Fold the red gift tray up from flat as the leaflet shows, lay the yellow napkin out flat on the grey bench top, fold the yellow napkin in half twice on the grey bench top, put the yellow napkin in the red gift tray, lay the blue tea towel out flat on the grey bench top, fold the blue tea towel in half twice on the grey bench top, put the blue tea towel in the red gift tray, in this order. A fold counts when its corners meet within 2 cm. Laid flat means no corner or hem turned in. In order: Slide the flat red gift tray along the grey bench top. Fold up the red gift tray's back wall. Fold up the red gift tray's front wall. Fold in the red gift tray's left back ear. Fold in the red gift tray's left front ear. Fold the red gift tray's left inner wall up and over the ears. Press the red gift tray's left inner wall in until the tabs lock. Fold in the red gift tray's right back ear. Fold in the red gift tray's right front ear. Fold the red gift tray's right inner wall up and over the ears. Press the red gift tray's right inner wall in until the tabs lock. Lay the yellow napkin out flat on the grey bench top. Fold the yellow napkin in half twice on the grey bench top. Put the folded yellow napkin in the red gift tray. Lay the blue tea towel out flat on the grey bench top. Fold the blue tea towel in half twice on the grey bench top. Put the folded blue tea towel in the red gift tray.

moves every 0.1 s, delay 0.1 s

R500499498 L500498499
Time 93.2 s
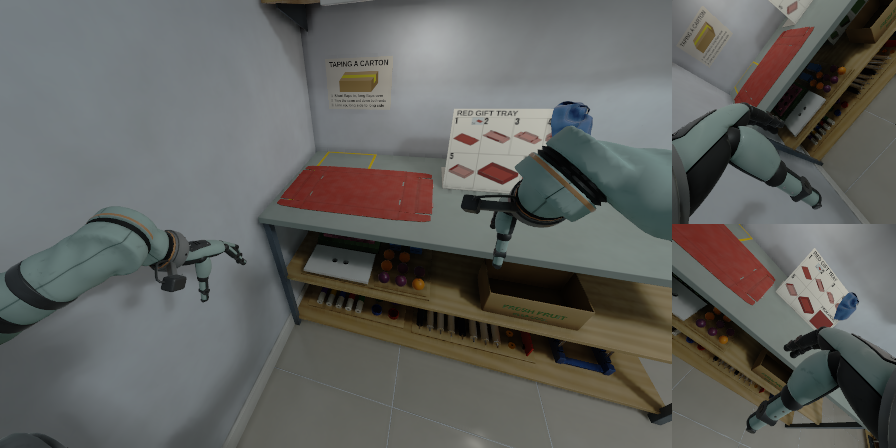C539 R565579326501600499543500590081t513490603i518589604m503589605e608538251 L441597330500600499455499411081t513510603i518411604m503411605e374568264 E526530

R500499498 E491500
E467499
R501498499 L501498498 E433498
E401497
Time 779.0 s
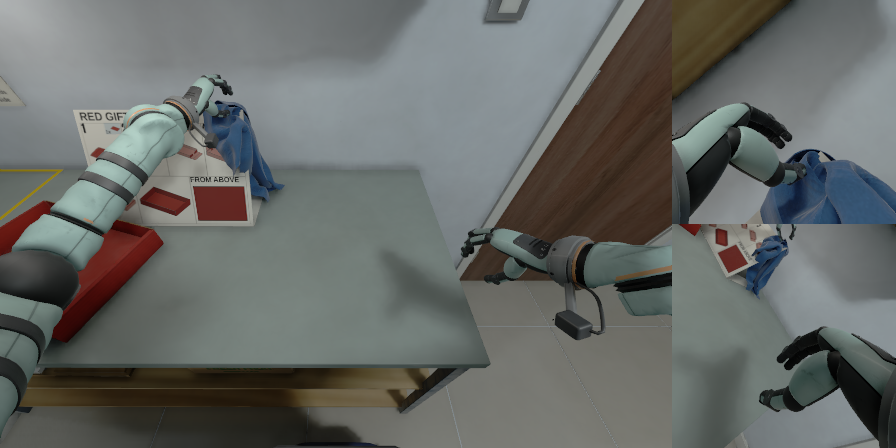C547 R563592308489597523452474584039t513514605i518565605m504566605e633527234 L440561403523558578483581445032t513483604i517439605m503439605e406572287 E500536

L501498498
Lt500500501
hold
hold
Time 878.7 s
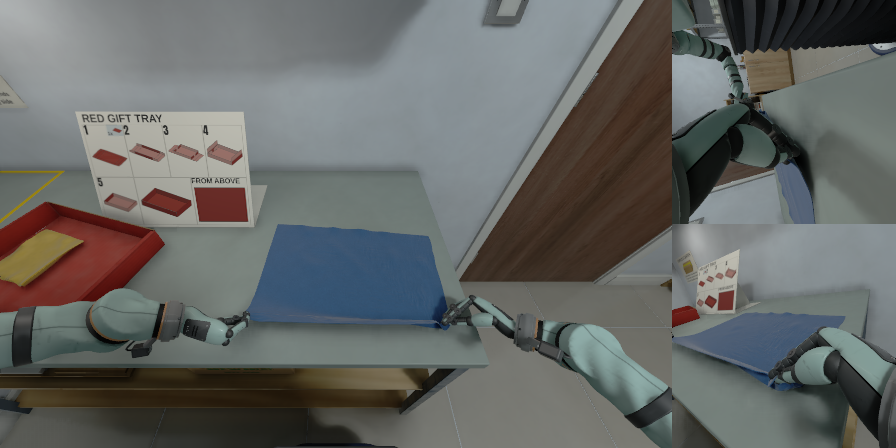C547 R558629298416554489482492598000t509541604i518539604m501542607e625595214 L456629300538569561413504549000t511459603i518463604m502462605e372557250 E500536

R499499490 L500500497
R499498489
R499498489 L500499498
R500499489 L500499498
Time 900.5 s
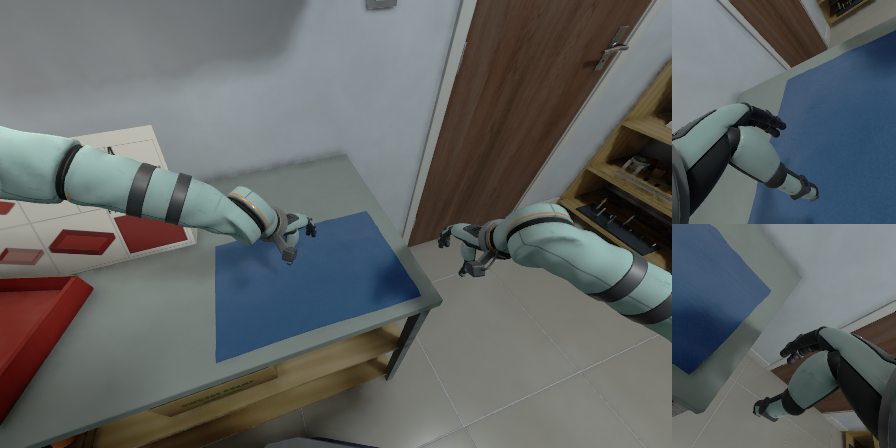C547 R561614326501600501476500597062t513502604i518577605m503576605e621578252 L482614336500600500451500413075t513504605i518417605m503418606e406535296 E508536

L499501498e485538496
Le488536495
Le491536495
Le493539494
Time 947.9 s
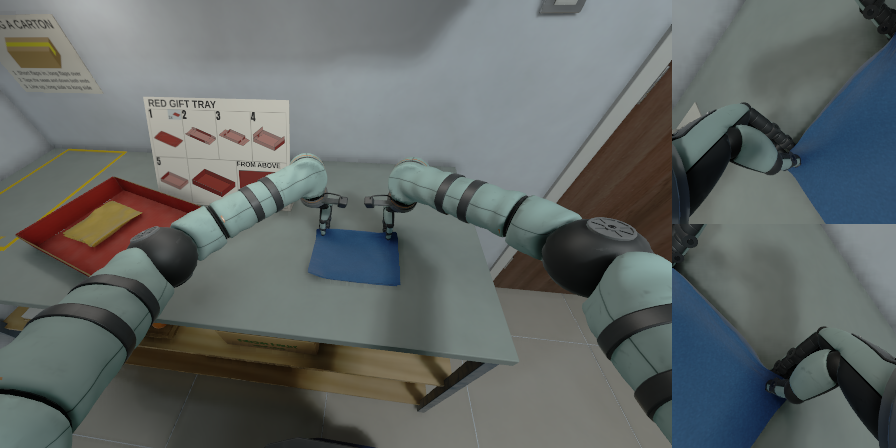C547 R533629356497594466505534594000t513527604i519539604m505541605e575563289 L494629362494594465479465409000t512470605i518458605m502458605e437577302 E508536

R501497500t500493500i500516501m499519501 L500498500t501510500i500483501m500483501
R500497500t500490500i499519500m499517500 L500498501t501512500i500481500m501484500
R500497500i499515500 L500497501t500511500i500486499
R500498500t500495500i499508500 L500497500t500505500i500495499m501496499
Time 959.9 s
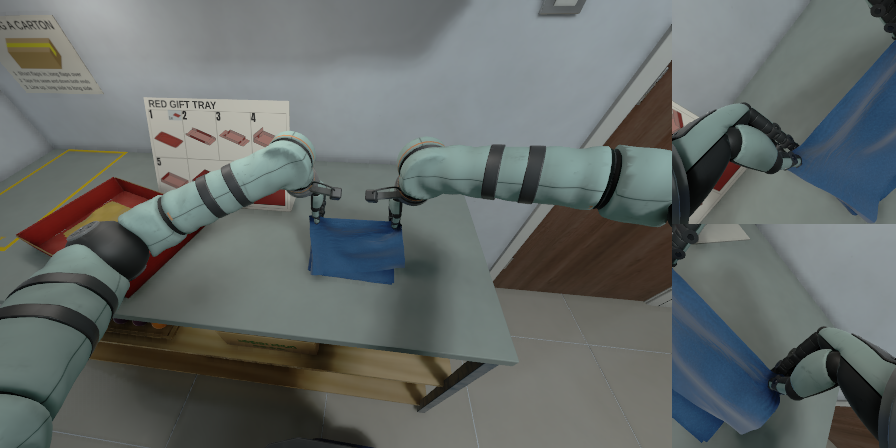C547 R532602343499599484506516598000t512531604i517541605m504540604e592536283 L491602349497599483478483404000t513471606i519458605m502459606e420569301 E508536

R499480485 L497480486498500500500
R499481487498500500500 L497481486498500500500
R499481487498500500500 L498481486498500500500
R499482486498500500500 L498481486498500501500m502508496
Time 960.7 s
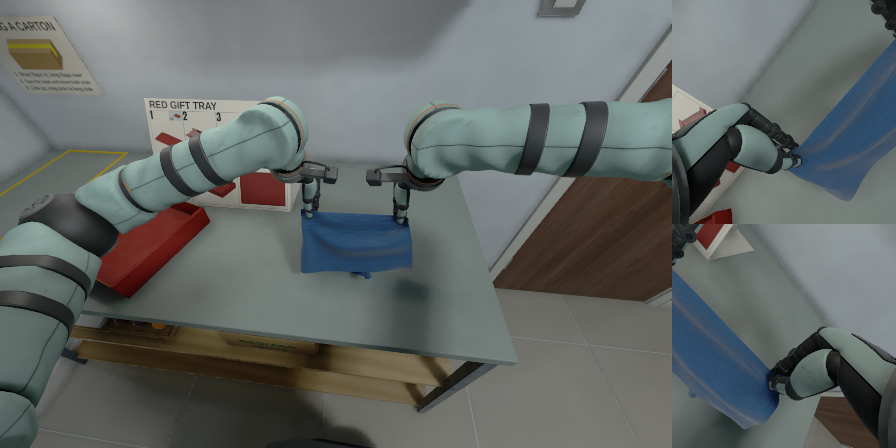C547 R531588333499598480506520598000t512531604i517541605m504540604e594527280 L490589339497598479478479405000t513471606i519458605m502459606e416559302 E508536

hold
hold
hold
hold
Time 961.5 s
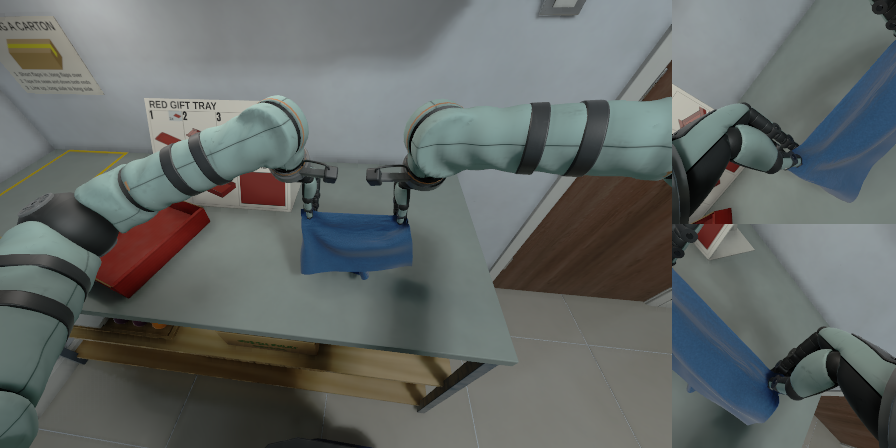C547 R531589333499598480506520598000t512531604i517541605m504540604e594527280 L490589339496598479478479405000t513471606i519458605m502459606e416559302 E508536

hold
hold
hold
hold
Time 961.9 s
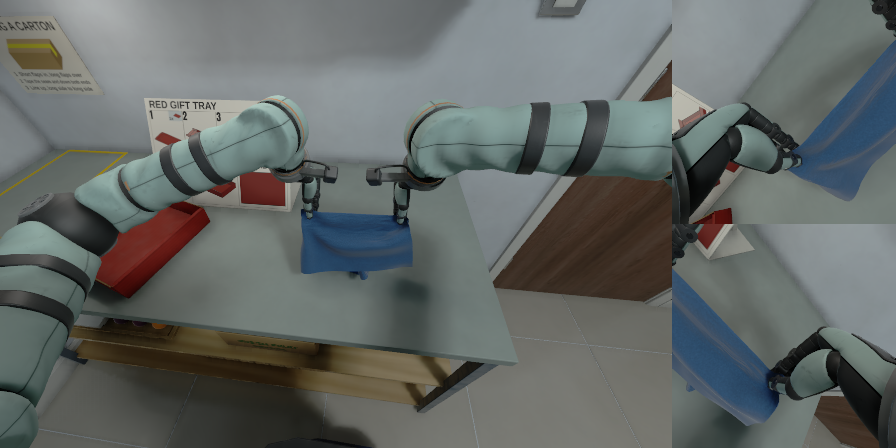C547 R531589333499598480506520598000t512531604i517541605m504540604e594527280 L490589339496598479478478405000t513471606i519458605m502459606e416559302 E508536

hold
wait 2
R500498499t502518493i499487494 L500496499
R500497498t502508497i500497498m500504500 L501494498
R499496497t501492500i501516502m500516501 L502493498
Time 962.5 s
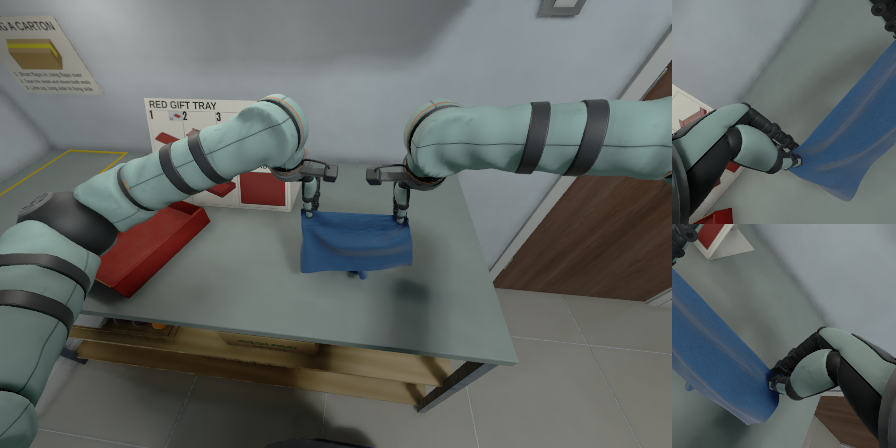C547 R531588332499598480506520598000t512531604i518542606m504541604e594527280 L490588339496598479478479405000t513471606i519458605m502459606e416558302 E508536

R499495497t500482501i500523501m500524502 L502492498
R499495498t500479501i500520500m500522501 L502492497
R500495498t500486500i500513498 L501492497
R505495496502497500500t500495499m500505499 L500487496502502498500
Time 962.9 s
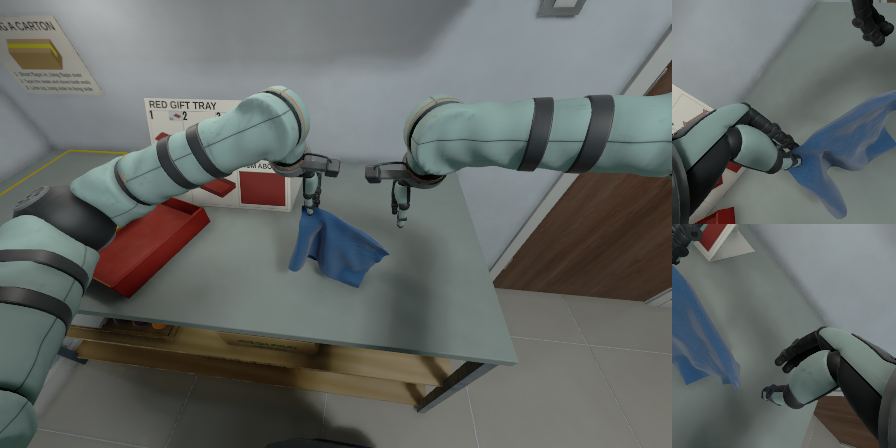C547 R530587332499598480506520598035t512516605i518562606m503563606e594526280 L490585338496598479478478405000t513471606i519458605m502460606e417557302 E508536

R511494493504494500500t500499500 L500482495504504496500
R514492492505493500500i500501500 L500481493505505495500
R514492492506493501500 L500480492505505495500
R514493492506492500500 L499480493505504495500
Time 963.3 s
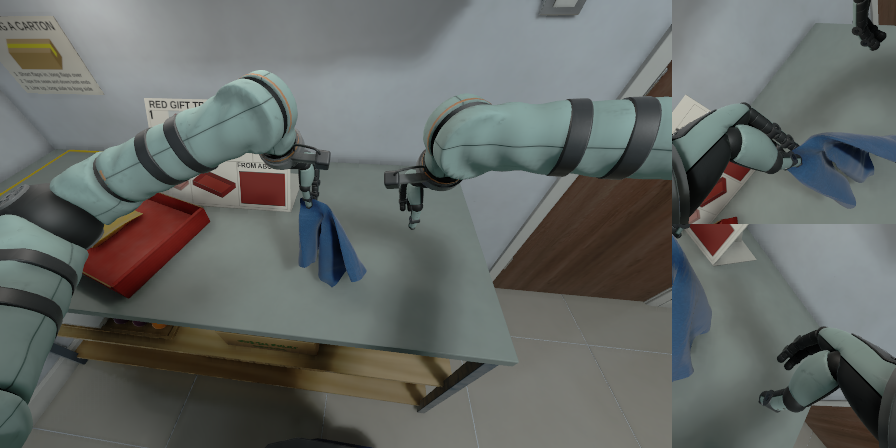C547 R536584329500599487496513599041t513513605i518566605m503566605e602526275 L490577336502599486471487405000t513471606i519458605m502460606e413555301 E508536

R514493492505492500500 L499480494505504495500
R514492493505493500500 L499481494505505495500e494504497
R514493493505493500500 L499481493505505495500
R514493493505493500500 L499481493505504495500
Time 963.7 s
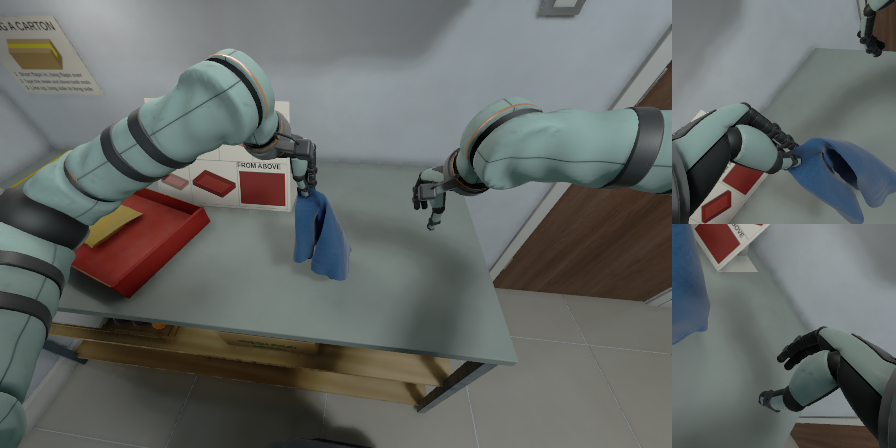C547 R542582327501600496485504599041t513513605i518566605m503566605e610527268 L490569334509599493463497407000t513471606i519458605m502460606e410554299 E508536

R513493493505493500500 L499481494505504495500
R508495495 L499488496503503497500
hold
L500499499
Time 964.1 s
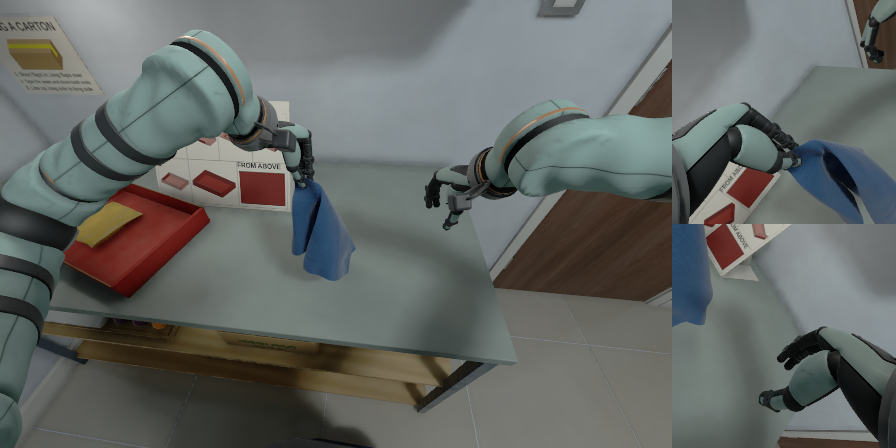C547 R546580326501600500479500598041t513513605i518566605m503566605e615528264 L490564333513599498460503409000t513471606i519458605m502460606e407554299 E508536

L500499499
hold
hold
L500498498
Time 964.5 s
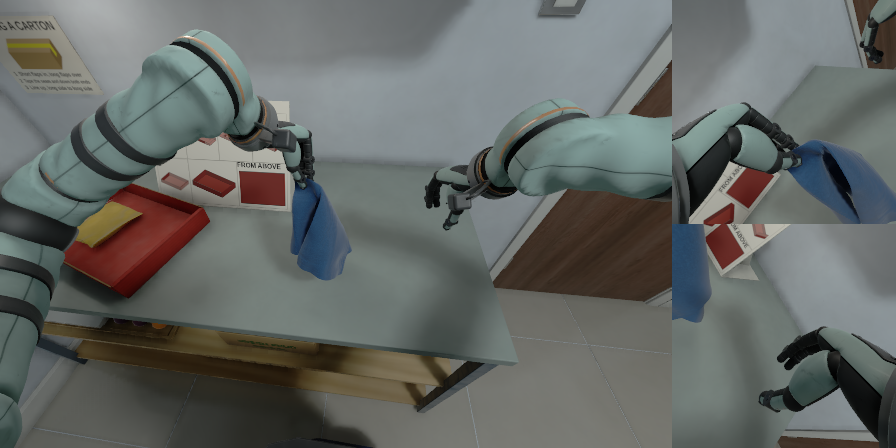C547 R546580325502600500479500598041t513513605i518566605m503566605e615528264 L490564333513599497460503409000t513471606i519458605m502460606e408554298 E508536

R499498498 L500498498
hold
hold
hold
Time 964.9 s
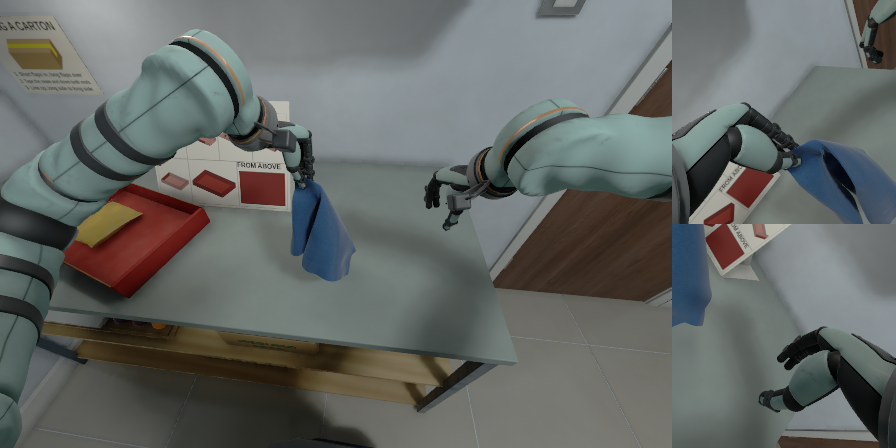C547 R545580325502600500479500598041t513513605i518566605m503566605e615527264 L490564333513599497460503409000t513471606i519458605m502460606e408554298 E508536

hold
hold
hold
hold
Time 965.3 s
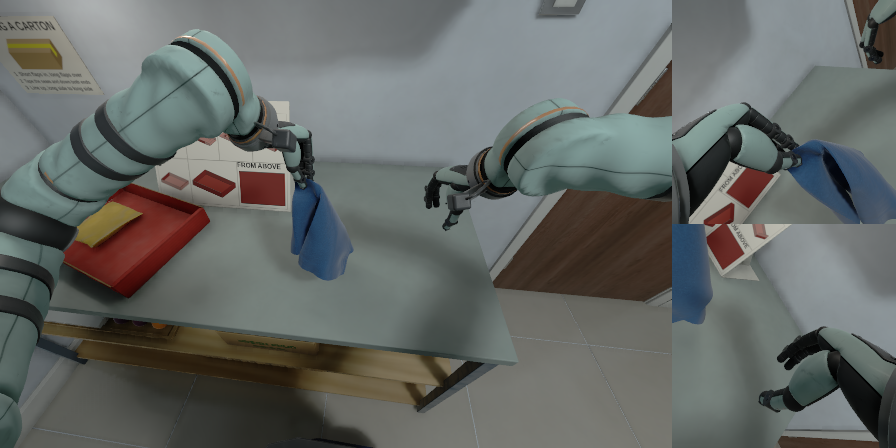C547 R545580325502600500479500598041t513513605i518566605m503566605e614527264 L490564333513599497460503409000t513471606i519458605m502460606e408554298 E508536

hold
hold
hold
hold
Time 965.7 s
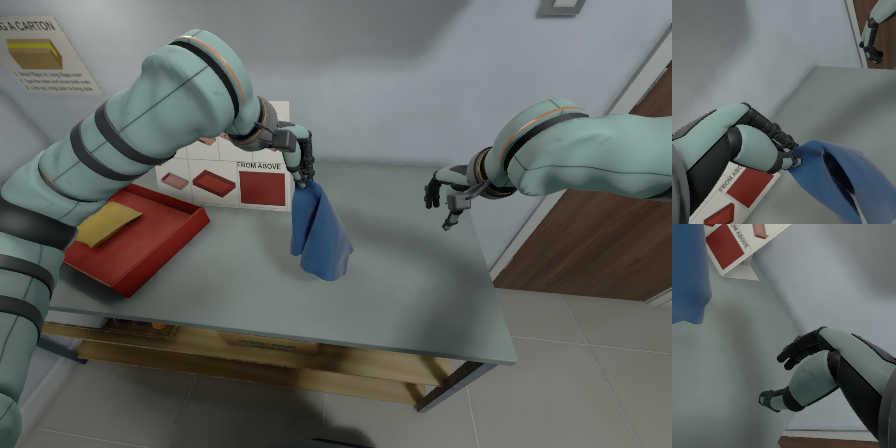C547 R545580325502600500479500598041t513513605i518566605m503566605e615527264 L490564333513599497460503409000t513471606i519458605m502460606e408554298 E508536

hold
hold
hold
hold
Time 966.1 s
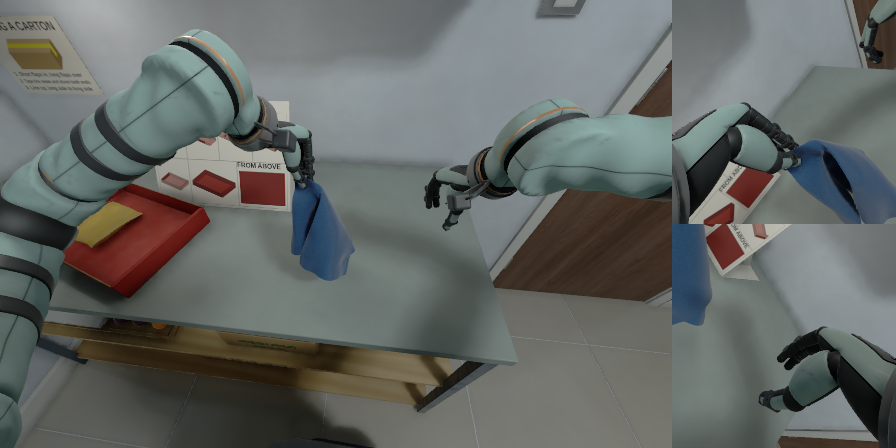C547 R545580325502600500479500598041t513513605i518566605m503566605e615527264 L490564333513599497460503409000t513471606i519458605m502460606e408554298 E508536

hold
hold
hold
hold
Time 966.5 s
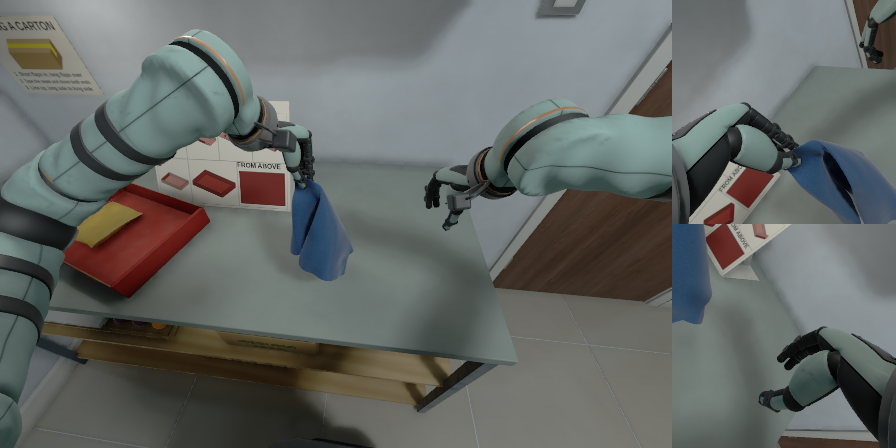C547 R545580325502600500479500598041t513513605i518566605m503566605e615527264 L490564333513599497460503409000t513471606i519458605m502460606e408554298 E508536

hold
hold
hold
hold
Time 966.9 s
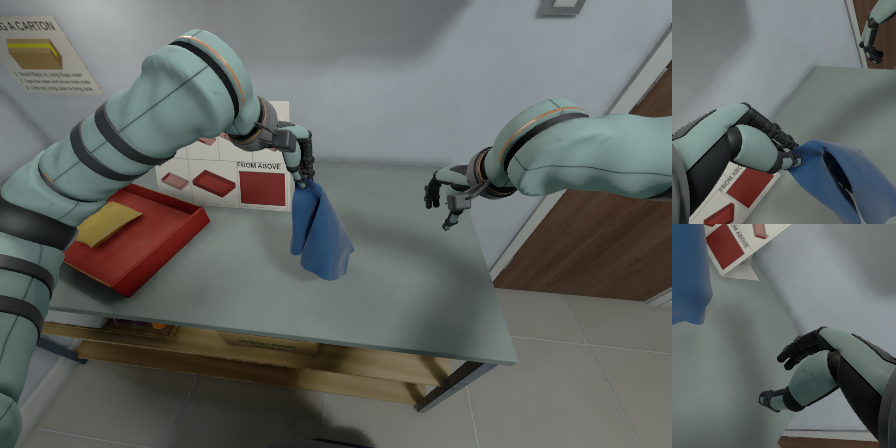C547 R545580325502600500479500598041t513513605i518566605m503566605e615527264 L490564333513599497460503409000t513471606i519458605m502460606e408554298 E508536

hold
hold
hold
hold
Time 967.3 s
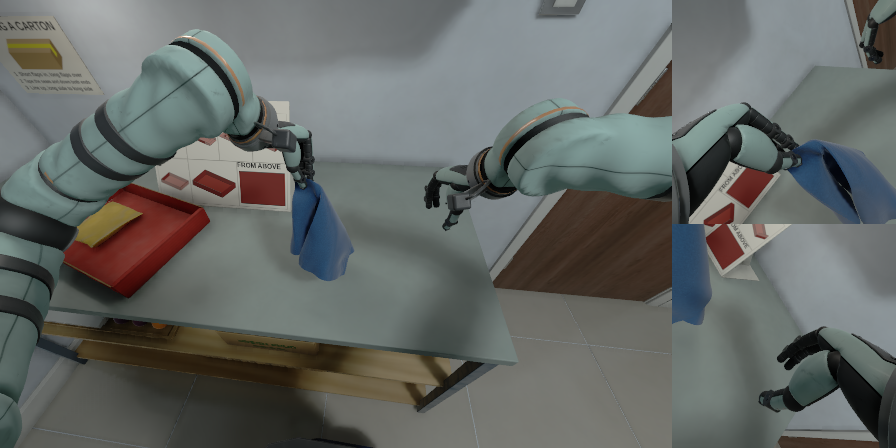C547 R545580325502600500479500598041t513513605i518566605m503566605e615527264 L490564333513599497460503409000t513471606i519458605m502460606e408554298 E508536

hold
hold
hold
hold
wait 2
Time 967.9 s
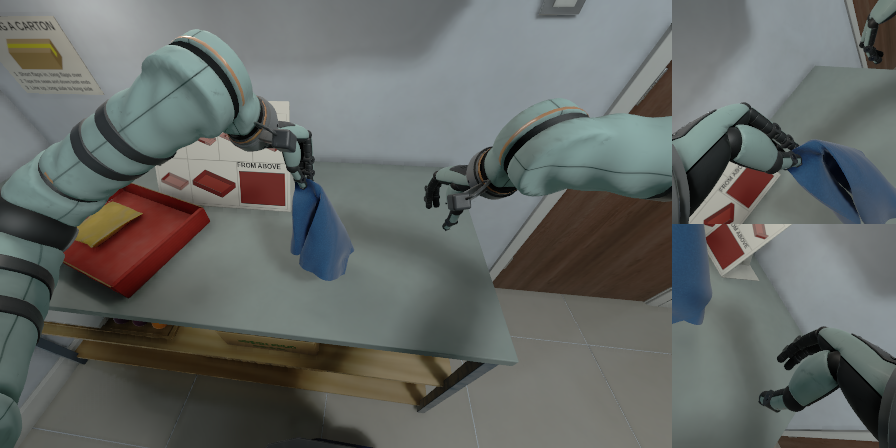C547 R545580325502600500479500598041t513513605i518566605m503566605e615527264 L490564333513599497460503409000t513471606i519458605m502460606e408554298 E508536

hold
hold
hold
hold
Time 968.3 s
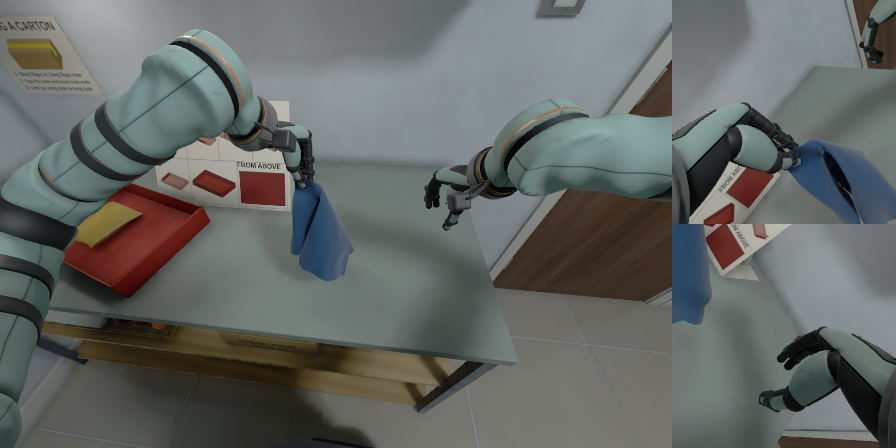C547 R545580325502600500479500598041t513513605i518566605m503566605e615527264 L490564333513599497460503409000t513471606i519458605m502460606e408554298 E508536

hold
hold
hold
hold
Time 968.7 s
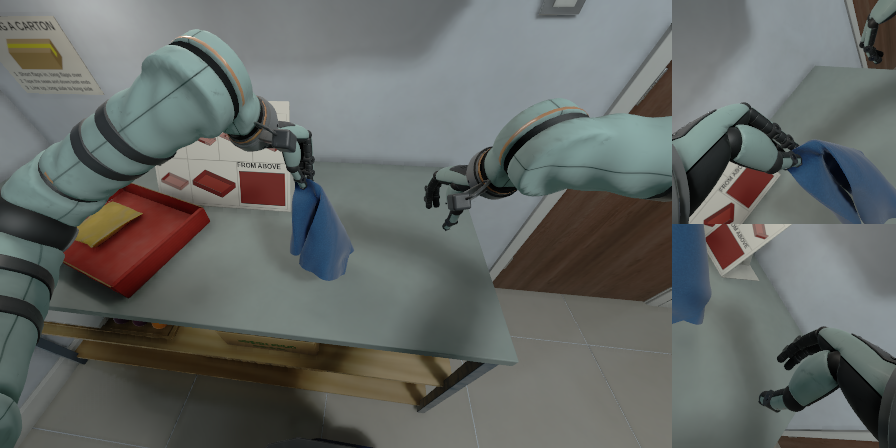C547 R545580325502600500479500598041t513513605i518566605m503566605e615527264 L490564333513599497460503409000t513471606i519458605m502460606e408554298 E508536

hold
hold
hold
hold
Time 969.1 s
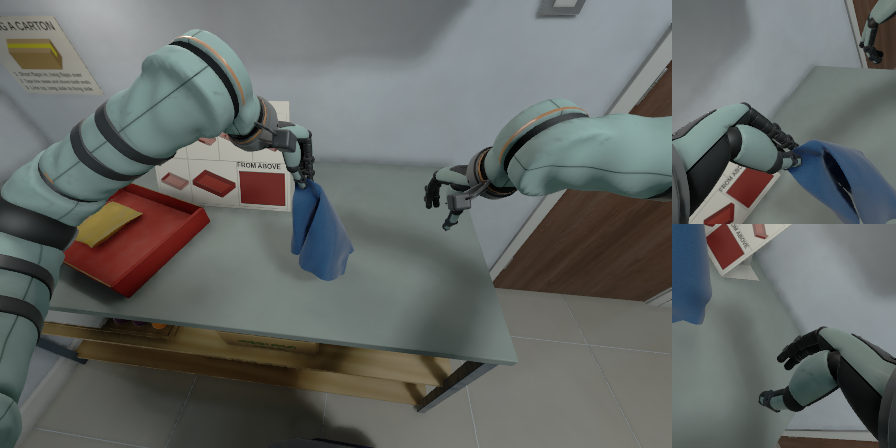C547 R545580325502600500479500598041t513513605i518566605m503566605e615527264 L490564333513599497460503409000t513471606i519458605m502460606e408554298 E508536

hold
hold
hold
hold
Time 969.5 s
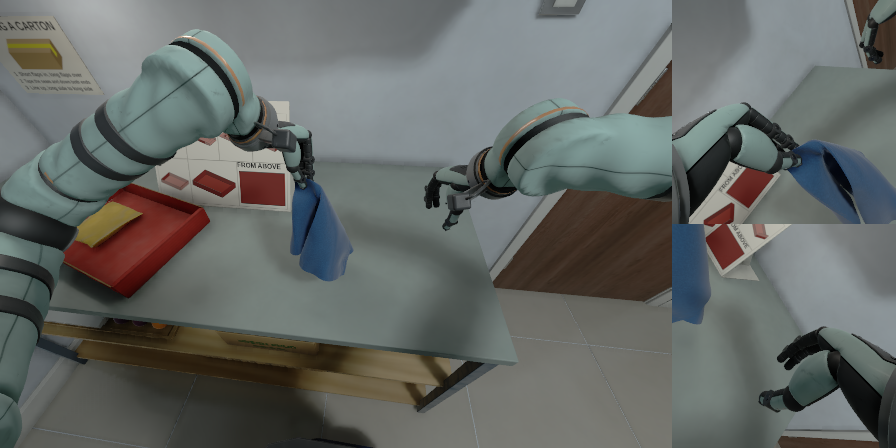C547 R545580325502600500479500598041t513513605i518566605m503566605e615527264 L490564333513599497460503409000t513471606i519458605m502460606e408554298 E508536

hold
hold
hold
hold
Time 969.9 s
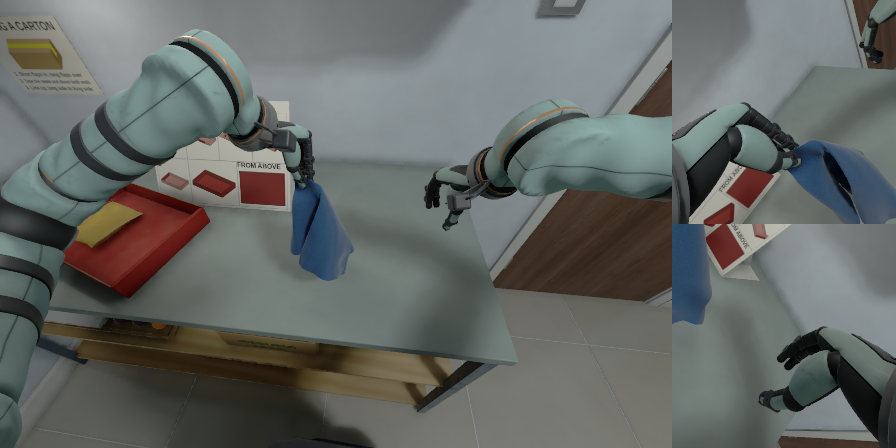C547 R545580325502600500479500598041t513513605i518566605m503566605e615527264 L490564333513599497460503409000t513471606i519458605m502460606e408554298 E508536

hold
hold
R498499497501502502500 L499498499500497500500
R496500496502504505500 L497498501500495500500
R493500496503506508500 L496498502500492500500
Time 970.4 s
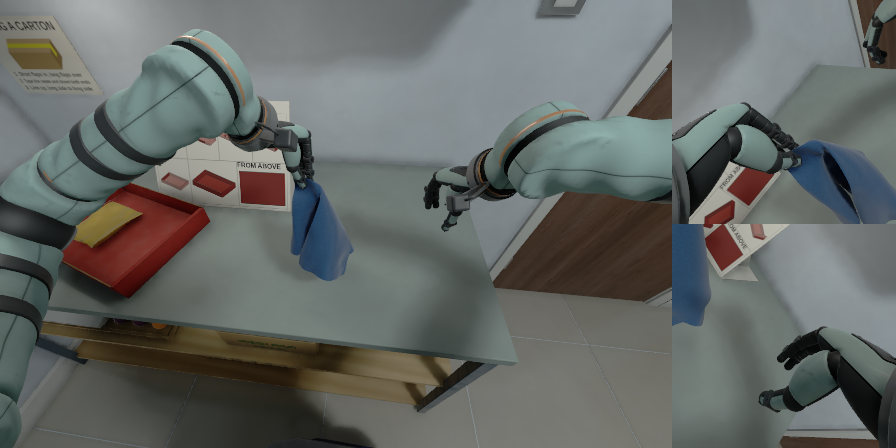C547 R544580325498600502482498598041t513513605i518566605m503566605e615528264 L490564333513599498463503407000t513471606i519458605m502460606e407553298 E508536

R491501495503508509500 L496498502500490500500
R490501495503509510500 L495498503500489500500
R490501495503510511500 L495498503501488500500
R489500495503510511500 L495498503501488500500
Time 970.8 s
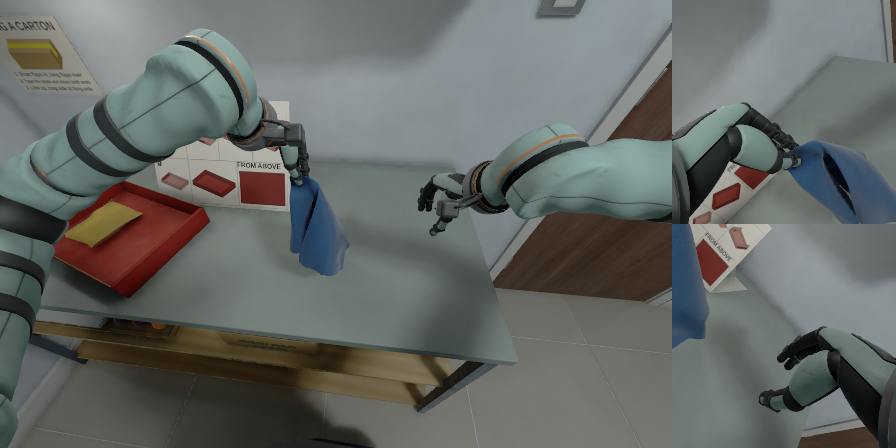C547 R540581323484598507496492600041t513513605i518566605m503566605e616530264 L488564335514599500479503402000t513471606i519458605m502460606e407549298 E508536

R489500495504509511500 L496498502500489500500
R489501495504509510500 L495498502500489500500
R489502495503509510500 L495498503500489500500
R489501494503509511500 L495498503500489500500
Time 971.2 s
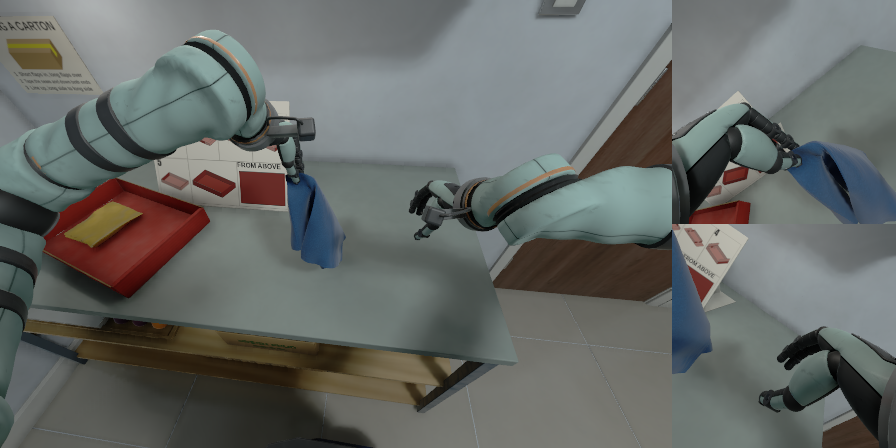C547 R534582322470594516512487598041t513513605i518566605m503566605e615533266 L485564337514599502496503400000t513471606i519458605m502460606e408545299 E508536

R489502494503509511500 L495498502500489501500e505495503
R488502495504509510500 L496498502500489501500
R488502495504509510500 L496497503501489500500
R487501495503509511500e491509510 L495498503501488500500
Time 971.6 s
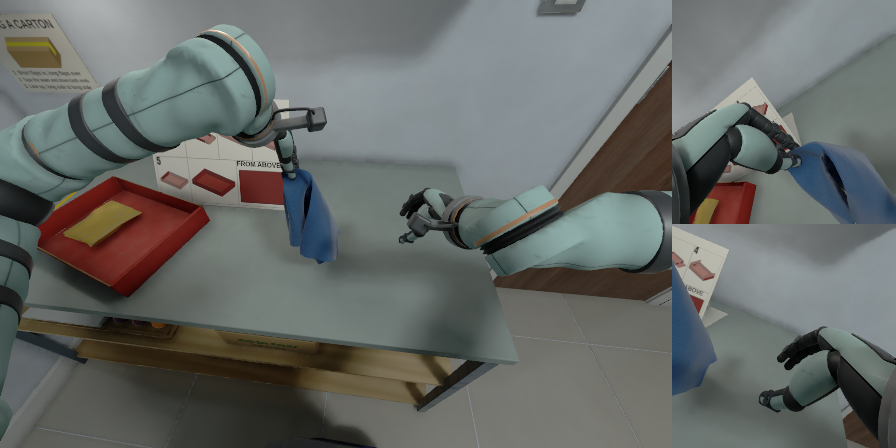C547 R528582320458587526528485595041t513513605i518566605m503566605e613538269 L483563339512599505513503401000t512471606i519458605m502460606e409541299 E508536

R486501495503510511500 L495498502500488500500
R483500496504510510500 L495498502500489500500
R480500498504509510500e482523517 L495498502500489500500
R476501499503509510500e479542517 L496498503500489500500
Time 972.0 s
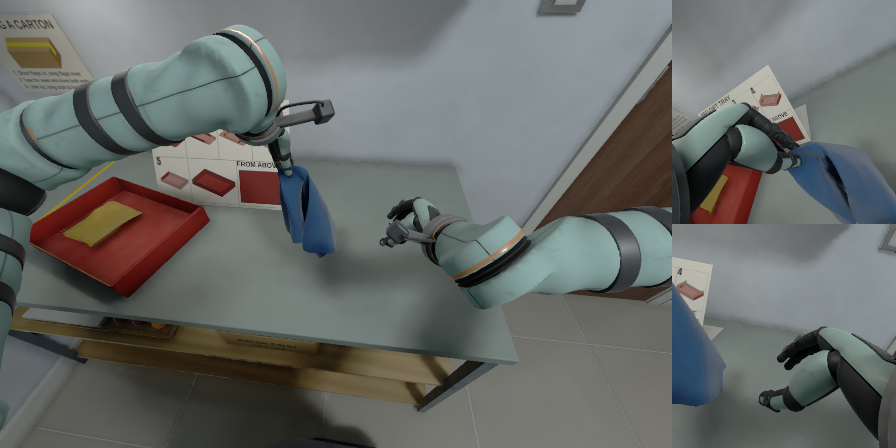C547 R521582320449578537544486589041t513513605i518566605m503566605e607544275 L481563341512599507531503405000t512471606i519458605m502459606e411537299 E508536

R474501500503509510500e473573514 L496498503500489500500
R475500501504509511500e466588506 L495498502500489500500
R476500503504510511500e459584498 L495498502500489500500
R475499502504510511500e454570492 L496497503501489500500
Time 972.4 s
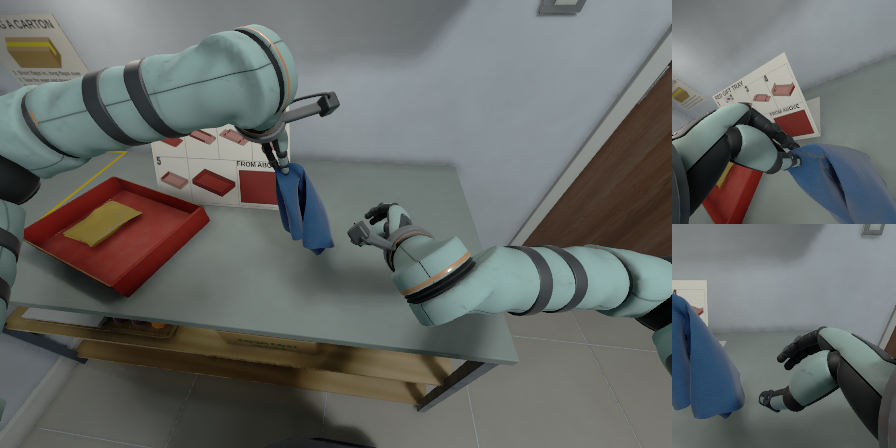C547 R509582322443567547557491581041t513513605i518566605m503566605e592577279 L479563343510599508547503412000t512471606i519458605m502459606e413532299 E508536

R474500500504510511500e452556488 L496498502501489500500
R474500500505510510500e452545486 L495498502500488500500
R475499501505509510500e455534486 L496498502500489500500e508484499
R479499501504507508500e465523489 L497498502500492501500
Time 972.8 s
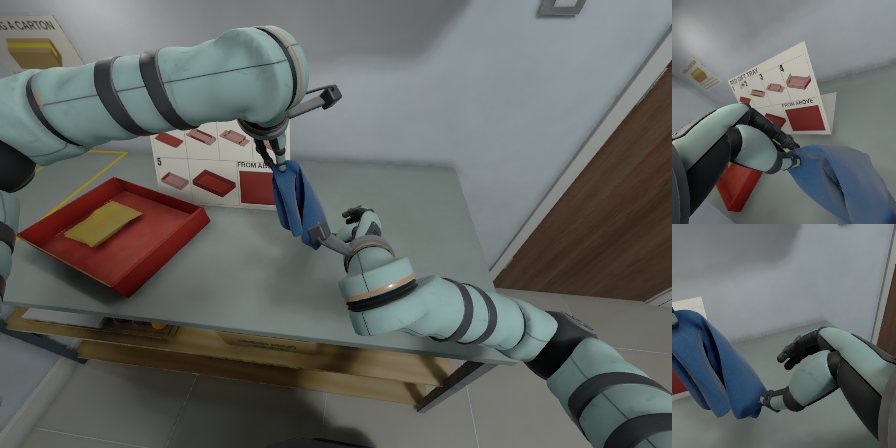C547 R498582323441555559570497572041t513513605i518566605m503566605e571598273 L477564345509599511561503421000t512471606i519458605m502459606e416527299 E508536

R485499500502505506500 L498498501500494500500e505490499
R492499499501503504500e488506496 L500498500500496500500
hold
R501499499501500500500
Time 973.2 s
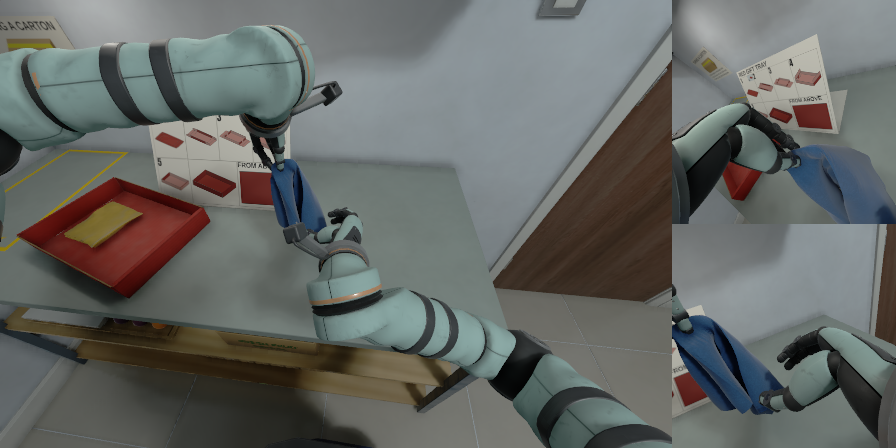C547 R494582324442551563573500568041t513513605i518566605m503566605e564602271 L476563345508599511566503425000t512471606i519458605m502459606e417524299 E508536

hold
hold
hold
hold
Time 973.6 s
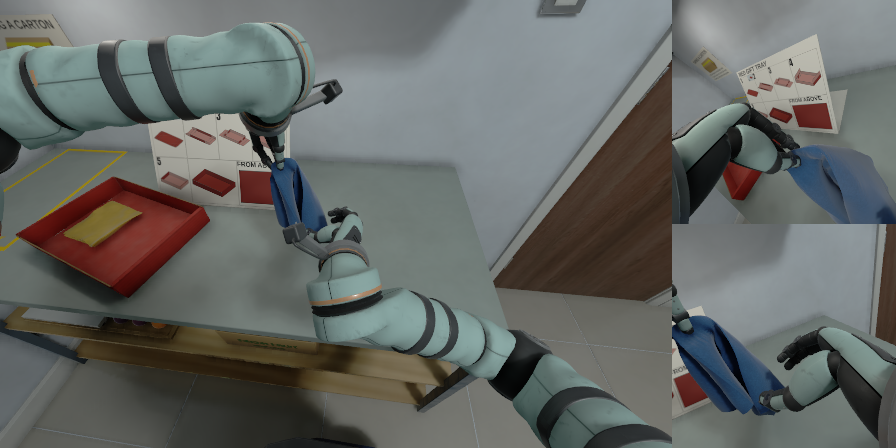C547 R494582324442551563573499568041t513513605i518566605m503566605e564601271 L476563345508599511566503425000t512471606i519458605m502459606e417524298 E508536

hold
hold
hold
hold
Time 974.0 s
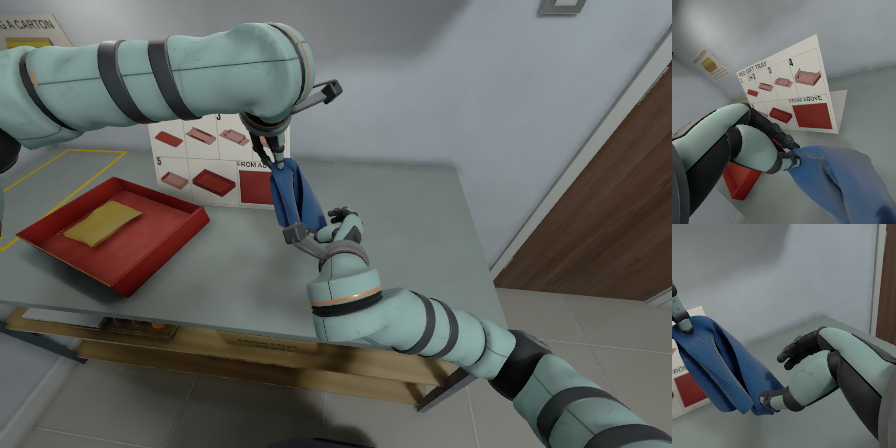C547 R494582324442551563573499568041t513513605i518566605m503566605e564601271 L476563345508599511566503425000t512471606i519458605m502459606e417524298 E508536

hold
hold
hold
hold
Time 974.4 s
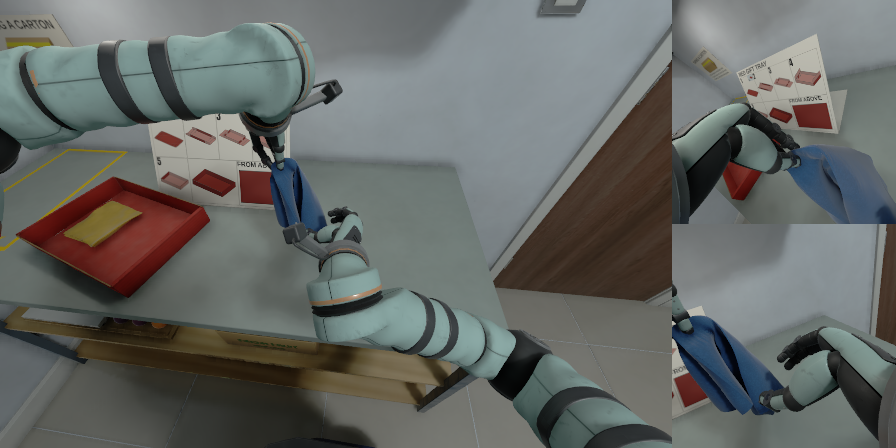C547 R494582324442551563573499568041t513513605i518566605m503566605e564601271 L476563345508599511566503425000t512471606i519458605m502459606e417524299 E508536

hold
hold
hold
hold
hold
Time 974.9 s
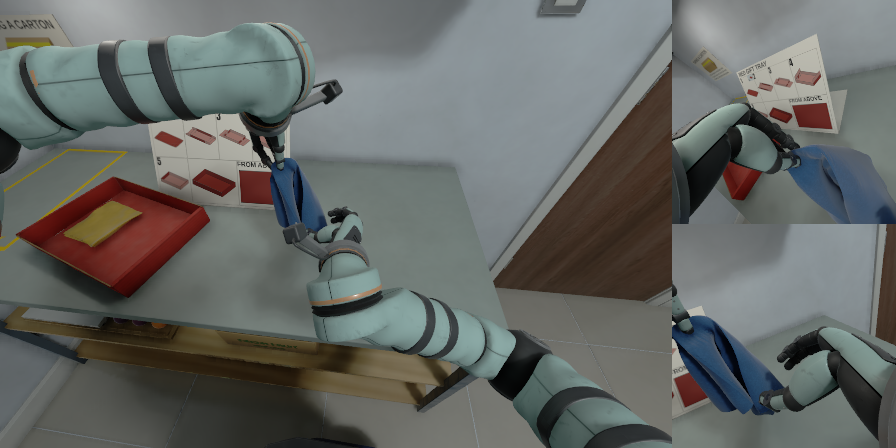C547 R494582324442551563573499568041t513513605i518566605m503566605e564601271 L476563345508599511566503425000t512471606i519458605m502459606e417524299 E508536

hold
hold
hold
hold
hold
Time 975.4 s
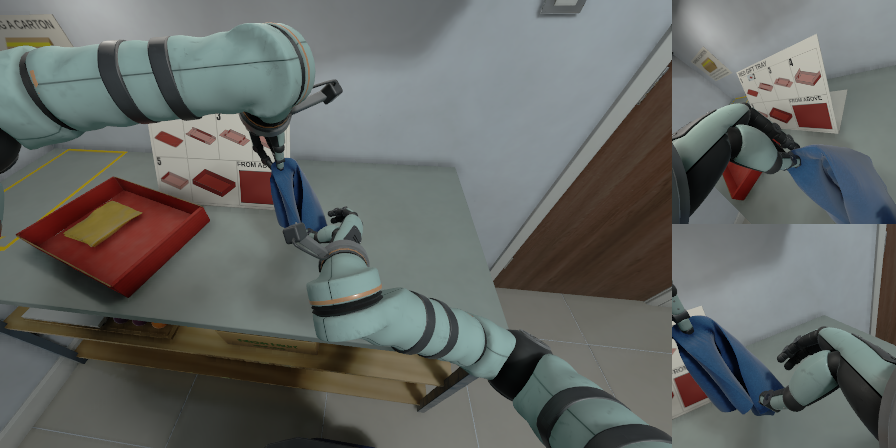C547 R494582324442551563573499568041t513513605i518566605m503566605e564601271 L476563345508599511566503425000t512471606i519458605m502459606e417524299 E508536

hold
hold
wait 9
R499501500500498501500t500502500i500499500m500499500
R497503501501496502500m500499500e509499500
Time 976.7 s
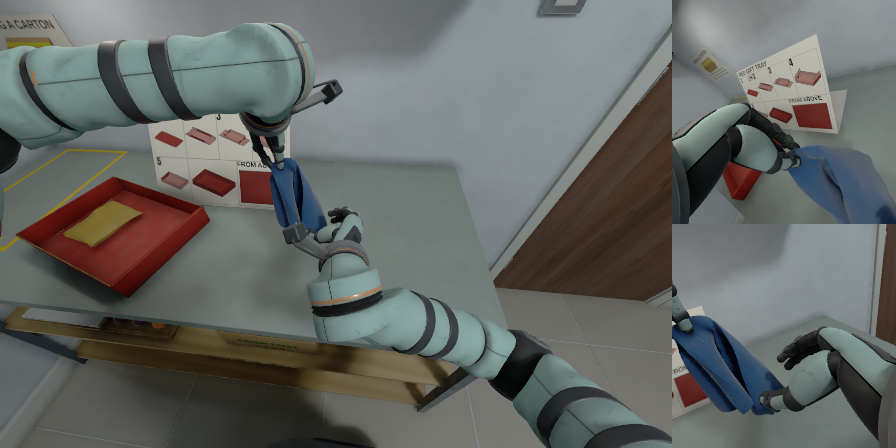C547 R494582324441551563573500568041t513513605i518566605m503566605e565601271 L476563345508599511566503425000t512471606i519458605m502459606e417524299 E508536

R496505502502493502500t500507499i500496500m500498500e513501498
R495508504503491503500t500502500i500498500m500498500e516501497
R494508505503490503500t500503499i500498500e517500497
R494508505503490503500t501510498i499494499m500496499e515500497
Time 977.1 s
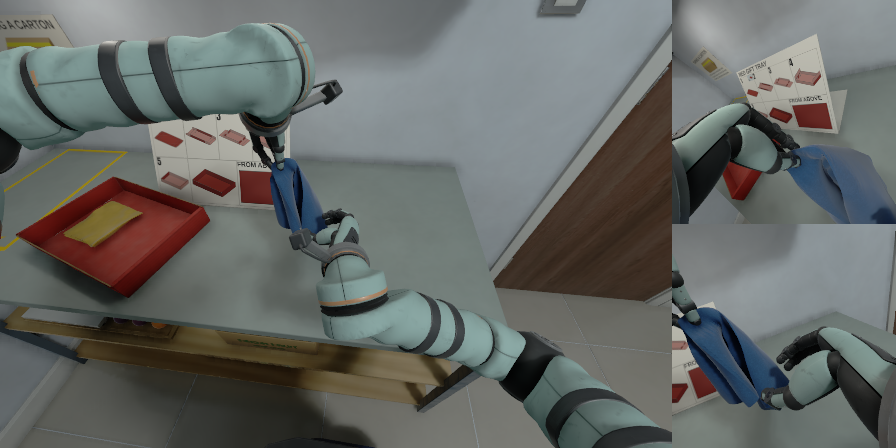C547 R492585325434547559566500575034t513517604i518563605m503564605e569602270 L476563345508599511566503425000t512471606i519458605m502459606e417524299 E508536

R494508505503490504500t500501500i500499500m500499500e514502496
R494508505503490504500t500507499i500495500m500497500e512503495
R495506504502492503500t499495501i500502501m500500501e509502495
R497503502501494502500
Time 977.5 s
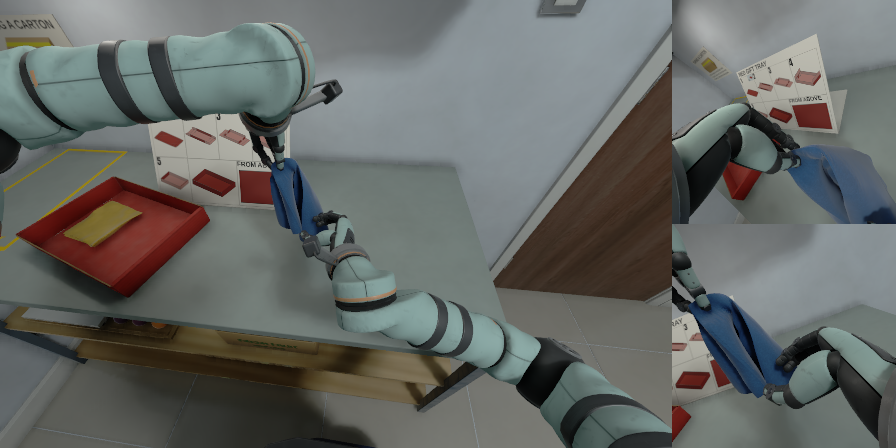C547 R488590328423541549553499585026t513522604i518559605m503561605e575603268 L476563345508599511566503425000t512471606i519458605m502459606e417524298 E508536

R499501500501497501500i500502500e504501498
hold
R500499499
hold
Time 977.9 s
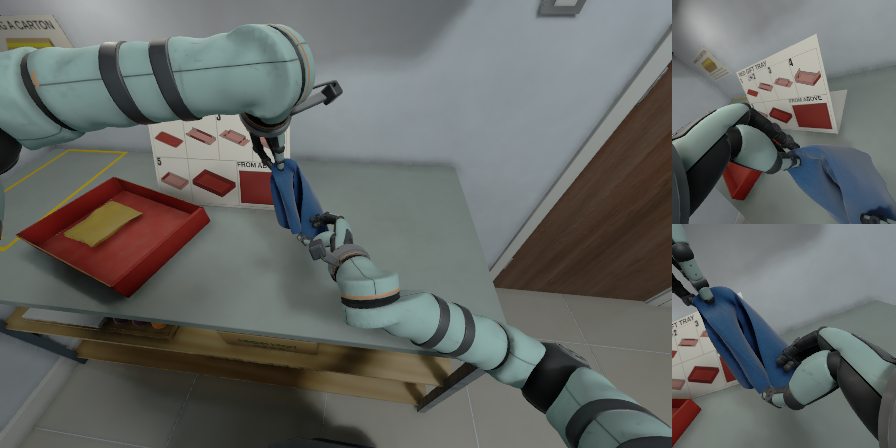C547 R487591328420539546550499587031t512518604i518561605m503561606e576604267 L476563345508599511566503425000t512471606i519458605m502459606e417524299 E508536

hold
hold
hold
hold
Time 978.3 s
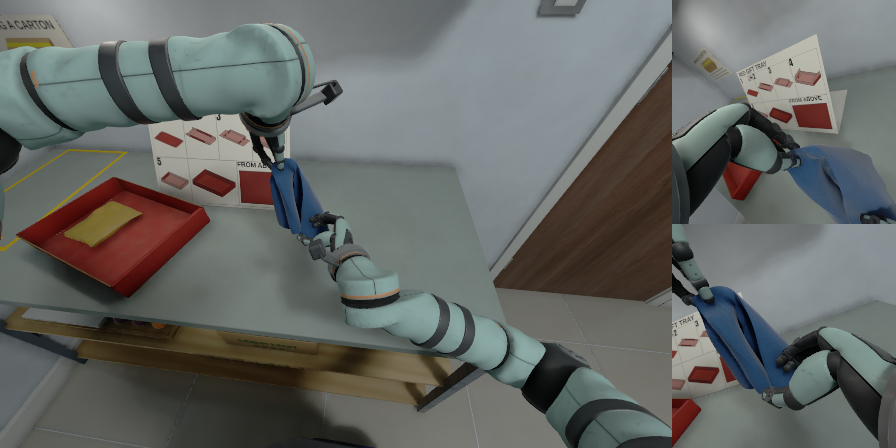C547 R487591328420539546550499587031t512518604i518561605m503561606e576604267 L476563345508599511566503425000t512471606i519458605m502459606e417524299 E508536

hold
R502498498
R508495495e503505494
R514491491e505510488
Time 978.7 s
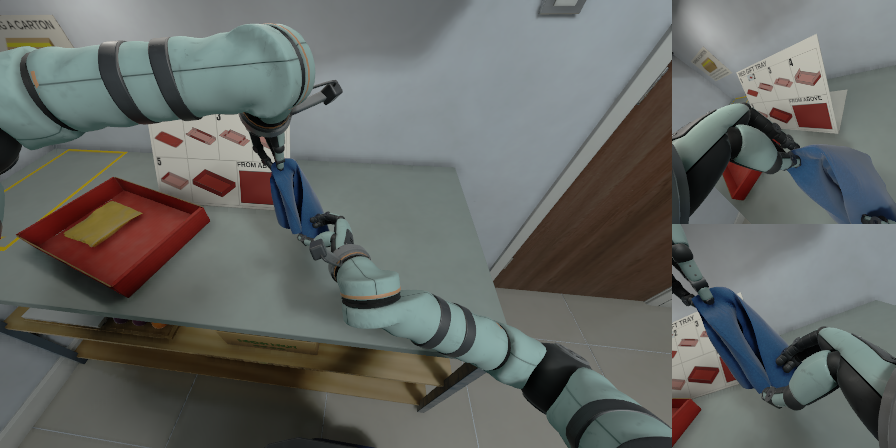C547 R489590328420539546550499587031t512518604i518561605m503561606e576605266 L476563345508599511566503425000t512471606i519458605m502459606e417524298 E508536

R516489489503499497500
R514489490507497494500
R508492493510496492500
R502494496512496490500
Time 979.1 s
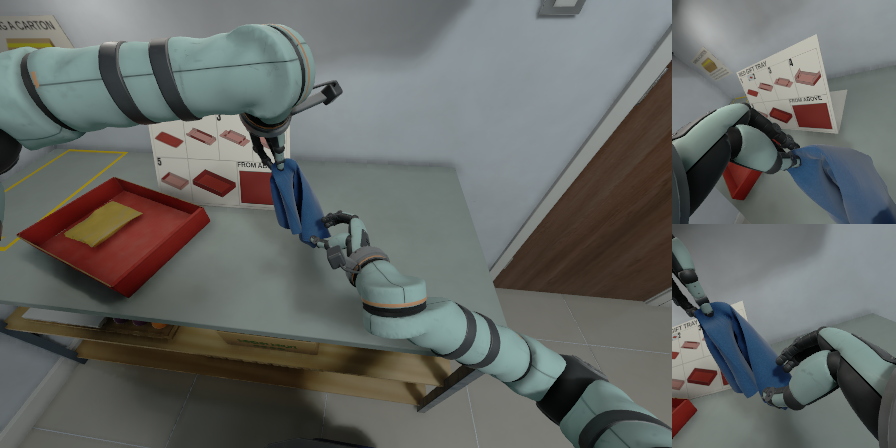C547 R494587324421541547547490588031t512518604i518561605m503561606e580606264 L476563346508599511566503425000t512471606i519458605m502459606e417524299 E508536

R499495497512495489500
R499494496513495489500
R499494496513495489500e513485508
R500495496512495489500
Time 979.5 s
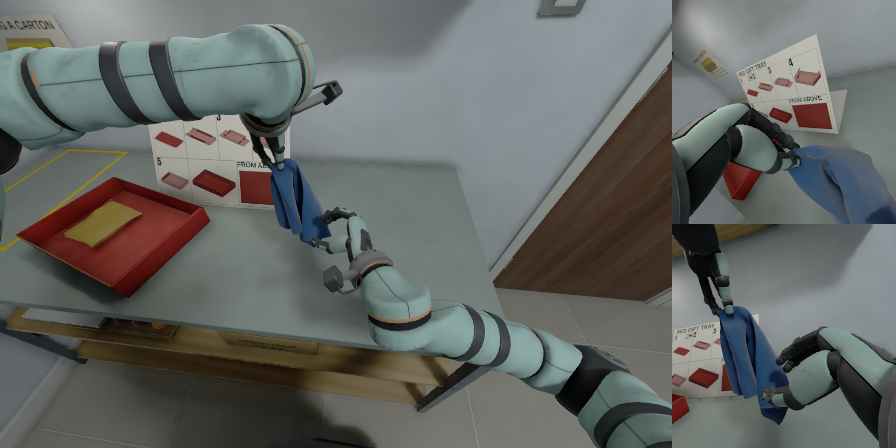C547 R494585323426545550536463586031t512518604i518561605m503561606e587600267 L476564346508599511566503425000t512471606i519458605m502459606e417524299 E508536

R500495497512495489500
R500495497513495489500
R499495496513495489500
R499494497512495489500e510483508
